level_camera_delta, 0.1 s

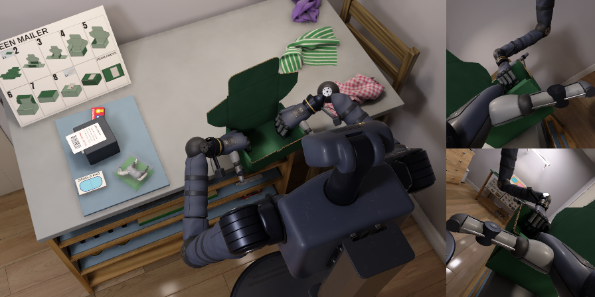R 208 1496 945, -32 94 -12, -83 -34 -44, 17, tips 122 1 24, 20 37 110, 7 29 100, -7 30 101, -27 39 96. L 75 1484 868, 30 94 16, -83 34 -45, 25, tips 120 2 45, 20 -38 112, 5 -38 112, -10 -38 110, -24 -40 98. Base. Camera 2307, 0 86 52, 100 0 0

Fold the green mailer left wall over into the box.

R502516497495501500502t499497509i500500500m500499499r500500499l500500500 L494502499500498500496t502498487i500503497m500501499r501503498l500494501 B500500500
